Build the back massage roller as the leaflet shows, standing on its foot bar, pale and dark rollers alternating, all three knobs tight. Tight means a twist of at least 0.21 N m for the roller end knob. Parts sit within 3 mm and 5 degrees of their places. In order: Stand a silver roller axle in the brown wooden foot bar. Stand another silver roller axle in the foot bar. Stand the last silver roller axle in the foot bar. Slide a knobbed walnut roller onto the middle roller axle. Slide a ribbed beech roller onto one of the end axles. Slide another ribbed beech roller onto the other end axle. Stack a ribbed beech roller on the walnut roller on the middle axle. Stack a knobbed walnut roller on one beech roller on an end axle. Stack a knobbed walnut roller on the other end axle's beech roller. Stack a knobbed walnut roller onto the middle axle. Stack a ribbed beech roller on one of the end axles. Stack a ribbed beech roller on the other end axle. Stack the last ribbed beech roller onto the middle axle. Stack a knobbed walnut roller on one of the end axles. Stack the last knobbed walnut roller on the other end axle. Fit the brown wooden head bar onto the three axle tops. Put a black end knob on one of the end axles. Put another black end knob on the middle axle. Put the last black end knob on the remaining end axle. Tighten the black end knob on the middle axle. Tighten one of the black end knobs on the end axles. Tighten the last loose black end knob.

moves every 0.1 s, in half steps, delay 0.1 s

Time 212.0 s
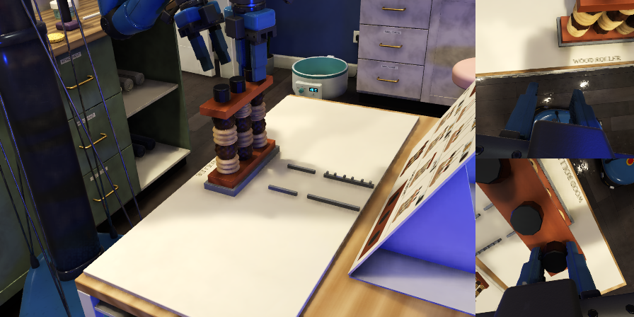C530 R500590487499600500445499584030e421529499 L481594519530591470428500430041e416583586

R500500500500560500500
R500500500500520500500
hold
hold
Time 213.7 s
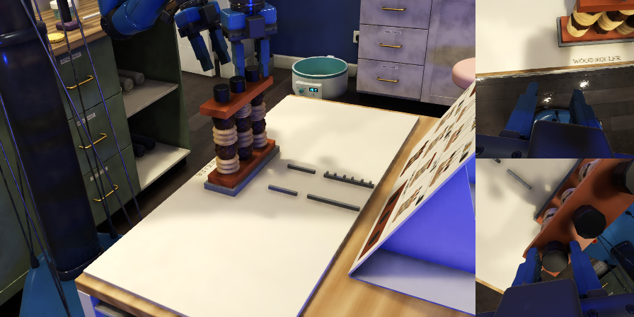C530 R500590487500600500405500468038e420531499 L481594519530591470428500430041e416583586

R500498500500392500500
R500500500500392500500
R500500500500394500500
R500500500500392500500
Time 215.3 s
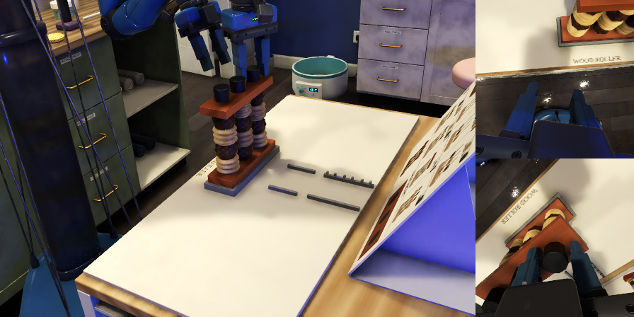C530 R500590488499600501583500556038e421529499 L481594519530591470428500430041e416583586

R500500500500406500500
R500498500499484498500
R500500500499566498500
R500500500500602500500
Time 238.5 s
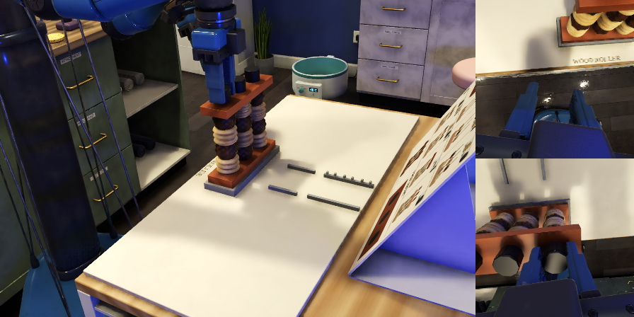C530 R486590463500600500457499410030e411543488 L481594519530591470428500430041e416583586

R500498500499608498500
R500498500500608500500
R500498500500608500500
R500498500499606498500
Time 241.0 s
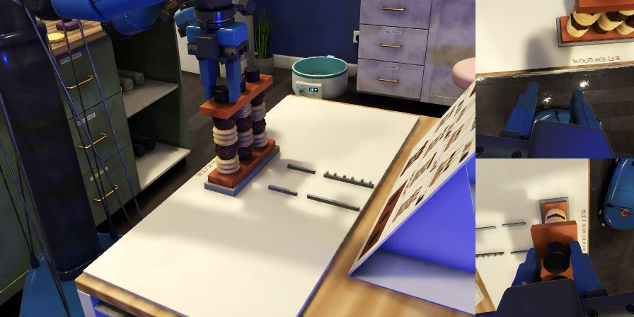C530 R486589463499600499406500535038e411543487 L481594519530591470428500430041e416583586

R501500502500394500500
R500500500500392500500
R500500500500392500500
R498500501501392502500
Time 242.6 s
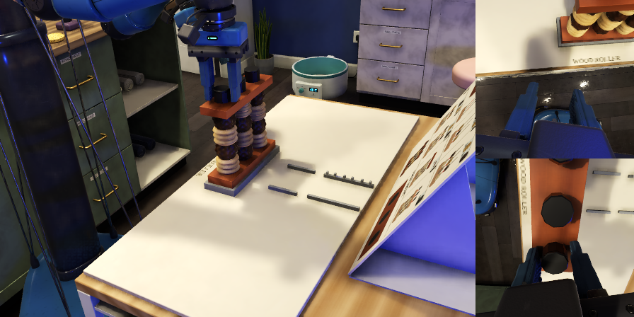C530 R486590464500600500598500481038e411543488 L481594519530591470428500430041e416583586

R500498500500392500500
R500498500500392500488
R500500500500394500500
R500500500500408500500
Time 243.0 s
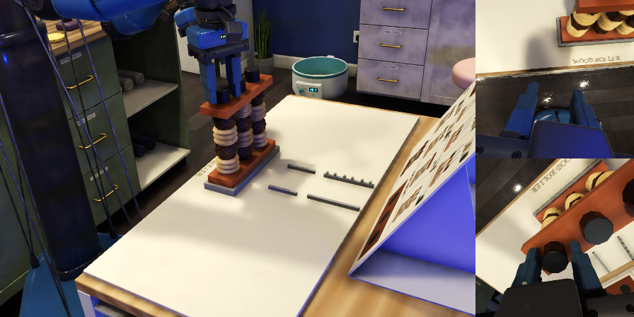C530 R486590464500600500580500560038e411543488 L481594519530591470428500430041e416583586

R499500498500484500500
R499500498500566500500
R500500500500602500500
R500500500500608500500
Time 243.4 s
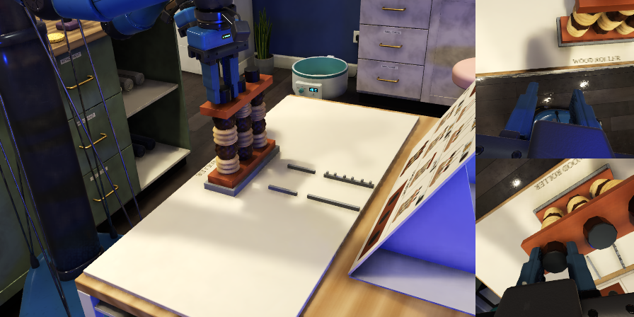C530 R486590464500600501584500554030e411543487 L481594519530591470428500430041e416583586

R500500500500608500500
R500500500500608500500
R500500500499606498500
R501500502499606498500
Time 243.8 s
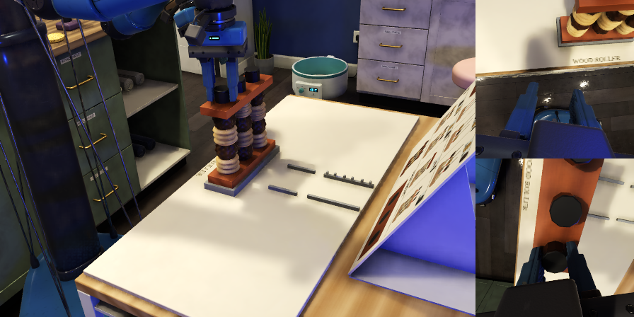C530 R486590464500600500597500474030e411543487 L481594519530591470428500430041e416583586

R501500502499608498500
R501500502499608498500 L500500500
R500500500500608497500
R502500499500608497500
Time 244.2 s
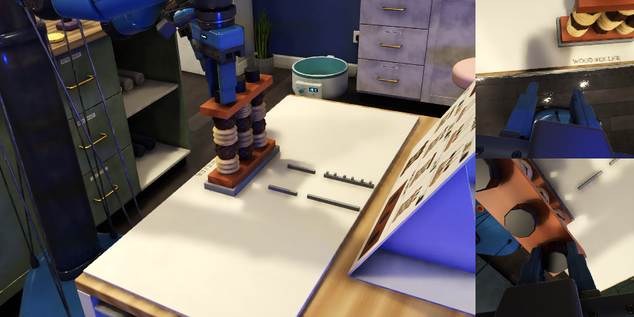C530 R486590464500600500546500411030e411543488 L481594519530591470428500430041e416583586

R502500499500608500500
R502500499500606500500
R500500500500606500500
R500502500500608500500
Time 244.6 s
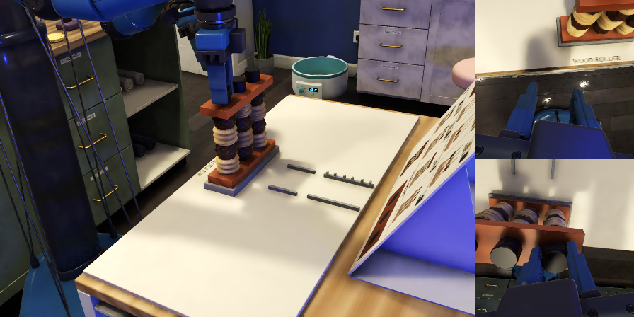C530 R486590463500600500467500406030e411543487 L481594519530591470428500430041e416583586

R500502500499608498500
R500500500499608498500
R502500499500608500500
R502500499500608500500
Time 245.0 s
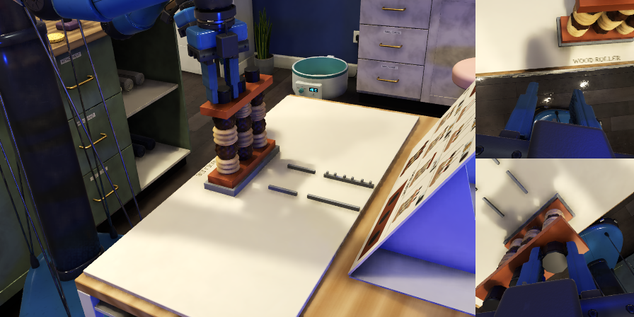C530 R486590463499600499408499461030e411543488 L481594519530591470428500430041e416583586

R502500499499608498500
R500500500500608497500
R499500498500608497500
R500500497499608498500
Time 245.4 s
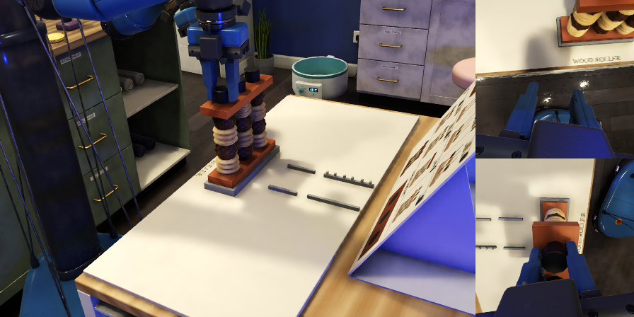C530 R486590464499600500409499542030e411543488 L481594519530591470428500430041e416583586

R500500497500608500500
R500500497499608498515
R499500498499608498508
R499500498500600500500
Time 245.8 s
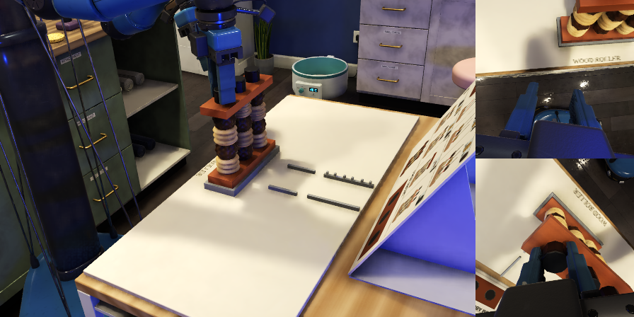C530 R486590464499600500469500595030e411543487 L481594519530591470428500430041e416583586

R500500500500562500500
R500498500
hold
hold
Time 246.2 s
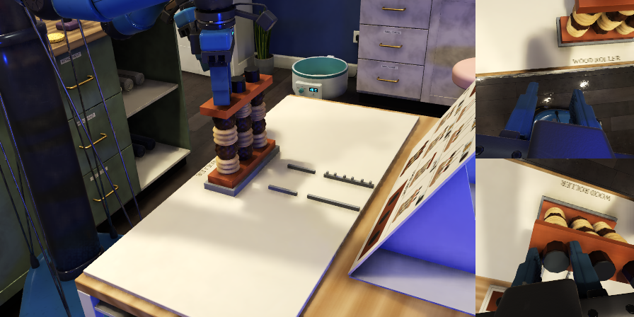C530 R486590463499600501507500600038e411543487 L481594519530591470428500430041e416583586

R498500501500500500500
hold
R500500500
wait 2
R498500501500454500500
R498500501500408500500
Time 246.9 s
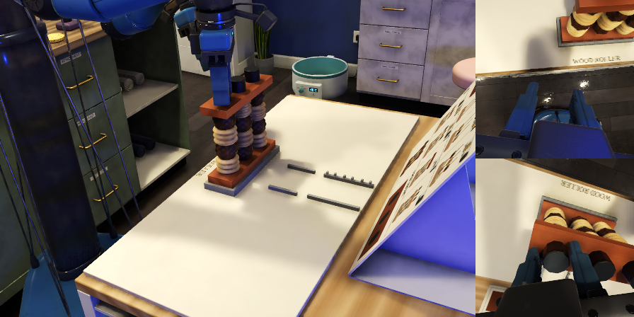C530 R486590464499600501507499600038e411543487 L481594519530591470428500430041e416583586

R500500500500394500500
R500500500500394500500
R500500500500392500500
R502500499500392500500
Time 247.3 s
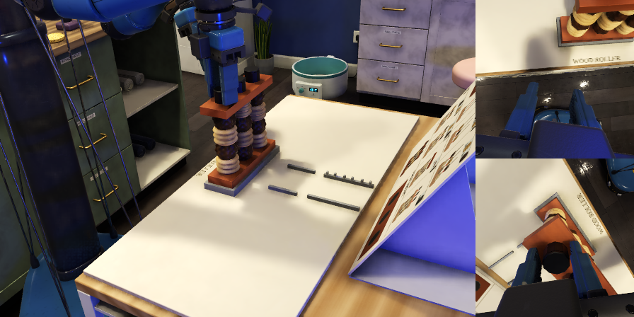C530 R485590463499600500445500583038e411543487 L481594519530591470428500430041e416583586

R502500499500392500500
R500500500500392500500
R498498501500392500500
R498498501500392500500
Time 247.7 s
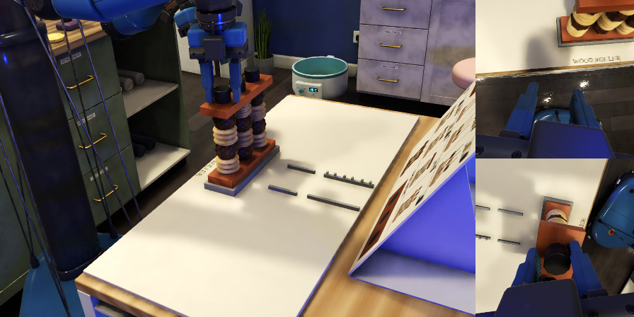C530 R486590463499600499400500505038e411543488 L481594519530591470428500430041e416583586

R500498500501394502500
R500498500501394502500
R500498500500392500500
R498500501500392500500
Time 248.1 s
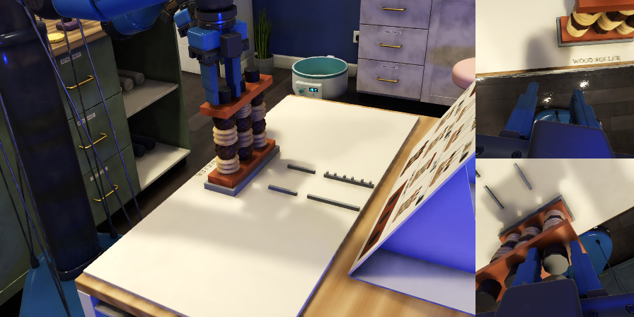C530 R486590463500600499429499430038e411542487 L481594519530591470428500430041e416583586

R498498501500392500500
R498498501500392500500
R497500500500392500500
R500502500500394500500
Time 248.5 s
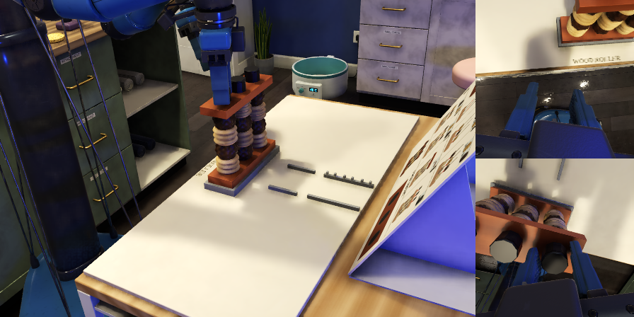C530 R486590463501600499493499400038e411543488 L481594519530591470428500430041e416583586

R500500500500394500500
R500498500500392500500
R500500500500392500500
R500498500500394500500
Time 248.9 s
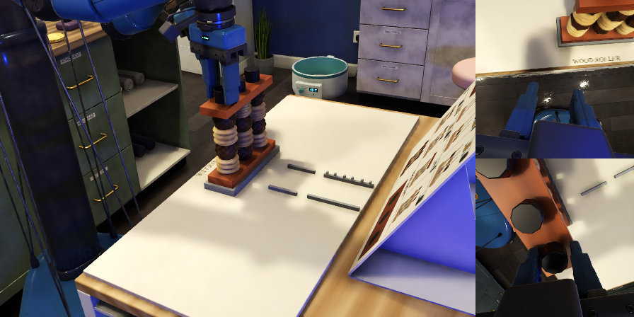C530 R486590464501600500576500435038e410543488 L481594519530591470428500430041e416583586

R500498500500394500500
R503500500500392500500
R501500502500392500500
R498500501500394500488
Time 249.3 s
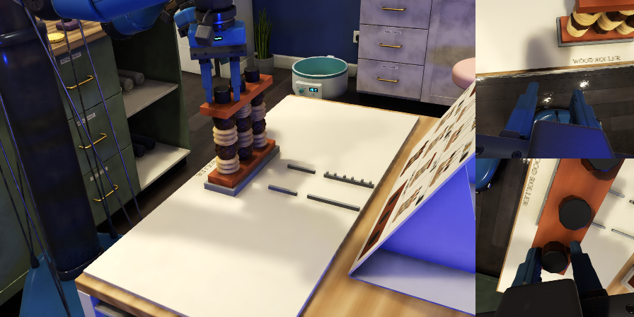C530 R486590464500600501599500512038e411543487 L481594519530591470428500430041e416583586

R497500500500394500500
R497498500500408500500
R498498501500484500500
R500498500500566500500
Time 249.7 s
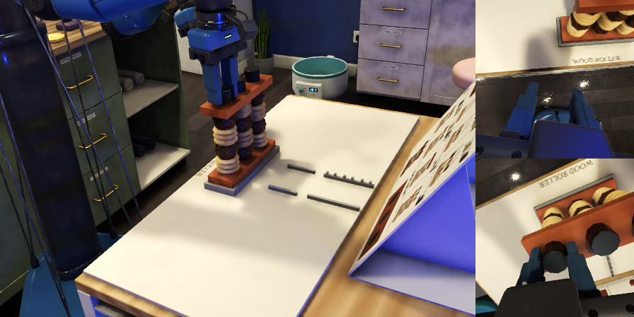C530 R486590464500600501568500573031e411543487 L481594519530591470428500430041e416583586

R500500500500600500500
R500500500500608500500
R500500500500608500500
R500500500500608500500
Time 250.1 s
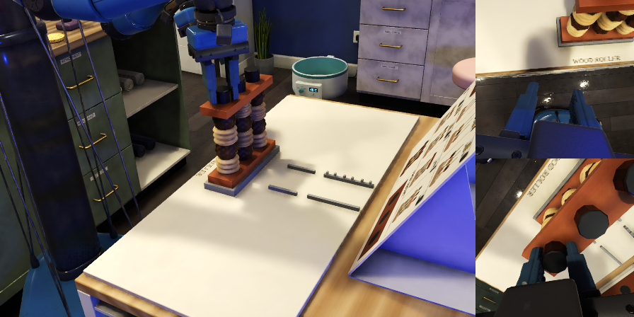C530 R486590464500600501597500525030e411543487 L481594519530591470428500430041e416583586

R500500500500608500500
R500498500500608500500
R500500500500606500500
R500500500499608498500
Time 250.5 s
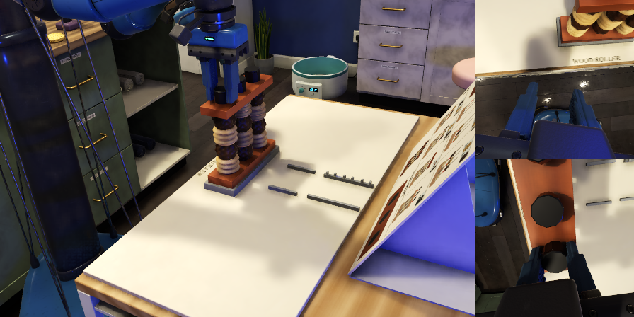C530 R486590464500600500589500455030e411543487 L481594519530591470428500430041e416583586

R500500500499608498500
R503500500499608498500
R503500500500608500500
R502500499499606498500
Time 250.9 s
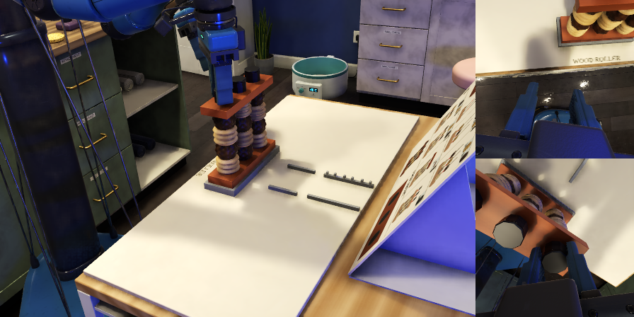C530 R486590463500600500517500401030e411543488 L481594519530591470428500430041e416583586

R502500499499608498500
R500500500500608500500
R499500498500608500500
R499500498499606498500
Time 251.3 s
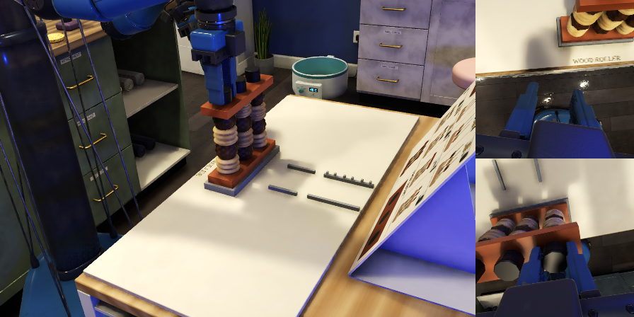C530 R486590463500600499447499415030e411543488 L481594519530591470428500430041e416583586

R499498498500608497500
R499498498502608499500
R500498497500608500500
R499498496499608498500
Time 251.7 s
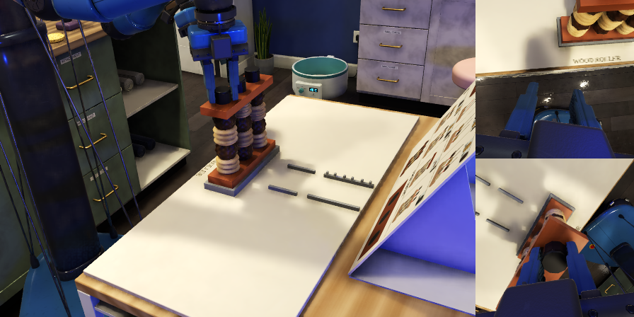C530 R486590463499600499402499481030e411543488 L481594519529591470428500430041e416583586

R498498497499608498500
R498498497499608498500
R498498497500608500500
R499498496500608500514
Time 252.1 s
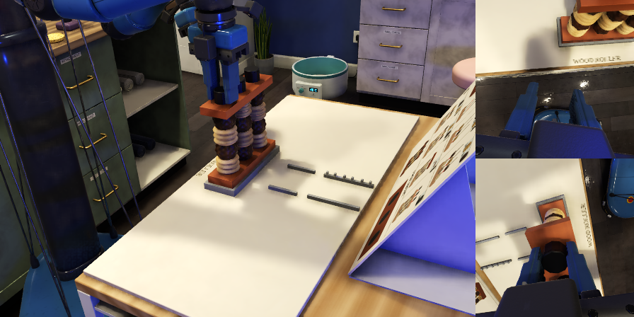C530 R486590464499600500420499559030e410543488 L481594519529591470428500430041e416583586

R499498498500608500508
R499498498499600498500
R499498498499562498500
R499500498500522500500
